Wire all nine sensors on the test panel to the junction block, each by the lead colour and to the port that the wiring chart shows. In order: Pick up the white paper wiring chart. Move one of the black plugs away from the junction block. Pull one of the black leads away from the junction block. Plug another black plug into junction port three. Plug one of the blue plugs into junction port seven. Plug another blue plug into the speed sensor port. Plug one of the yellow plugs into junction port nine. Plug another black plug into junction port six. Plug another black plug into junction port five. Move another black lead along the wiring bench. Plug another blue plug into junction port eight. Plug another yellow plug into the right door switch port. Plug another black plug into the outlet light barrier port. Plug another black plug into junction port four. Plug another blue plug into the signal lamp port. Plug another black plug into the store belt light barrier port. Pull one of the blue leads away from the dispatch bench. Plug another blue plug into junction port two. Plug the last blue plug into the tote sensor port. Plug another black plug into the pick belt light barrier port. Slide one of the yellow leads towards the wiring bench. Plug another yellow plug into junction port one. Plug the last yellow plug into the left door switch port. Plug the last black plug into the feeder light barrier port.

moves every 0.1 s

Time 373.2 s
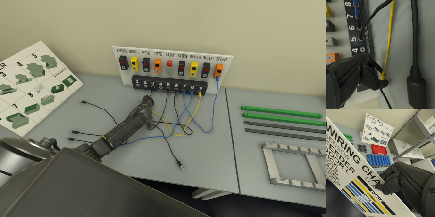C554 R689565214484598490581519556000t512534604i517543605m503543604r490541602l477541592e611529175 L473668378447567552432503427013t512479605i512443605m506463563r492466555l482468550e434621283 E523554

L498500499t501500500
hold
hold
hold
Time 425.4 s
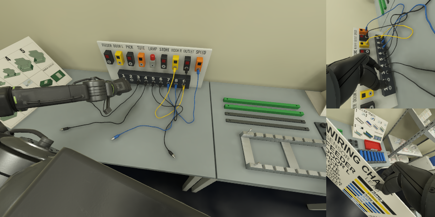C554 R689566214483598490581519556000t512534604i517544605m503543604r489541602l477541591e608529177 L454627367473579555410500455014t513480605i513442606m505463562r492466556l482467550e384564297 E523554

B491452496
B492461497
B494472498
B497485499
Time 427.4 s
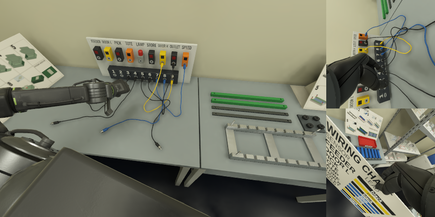C554 R690566214484598490581519556000t512534604i517544605m503543604r489541602l477541591e611529175 L452630364469582548417501444014t513480605i513442606m505463562r492466556l482467550e387564295 E523554

L483513483491474492500
L481514482492472491500
L481515481492471490500
L480515482493471490500
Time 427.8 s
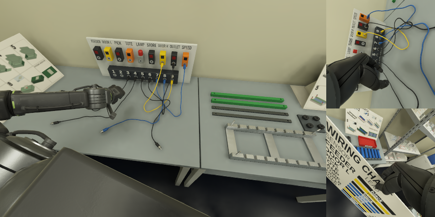C554 R690566214484598490581519556000t512534604i517544605m503543604r489541602l477541591e611529175 L446635358466590529440503420014t513480605i513442606m505463562r492466556l482467550e386564294 E523554

L480516482494472489500
L480518482495472489500
L480519481496472488500
L479519481497472488500
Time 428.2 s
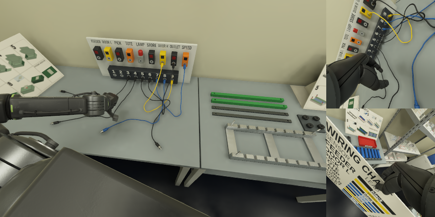C554 R690566214484598490581519556000t512534604i517544605m503543604r489541602l477541591e611529175 L440641352472595513469504405014t513480605i513442606m505463562r492466556l482467550e386563293 E523554

L479520481498472488500
L479521481499472488500
L479522480500471487500
L479523479501471487500
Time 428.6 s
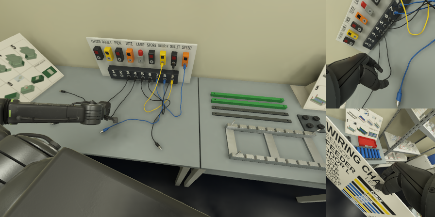C554 R690566214484598490581519556000t512534604i517544605m503543604r489541602l477541591e611529175 L433648345484599504503505400014t513480605i513442606m505463562r492466556l482467550e385562292 E523554

L479523479502472488500
L480523480503473489500
L483520483503478491500
L487515487502483493500
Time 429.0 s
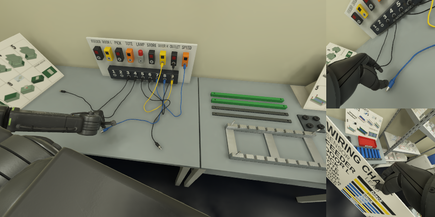C554 R690566214484598490581519556000t512534604i517544605m503543604r489541602l477541591e611529175 L427656339496600504533505406014t513480605i513442606m505463562r492466556l482467550e385564290 E523554

L491509492502490496500
hold
hold
hold
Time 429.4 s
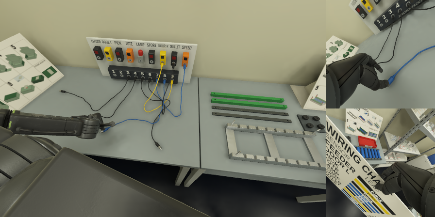C554 R690566214484598490581519556000t512534604i517544605m503543604r489541602l477541591e611529175 L426657337498600505539505408014t513480605i513442606m505463562r492466556l482467550e385565290 E523554

hold
hold
hold
L500500500
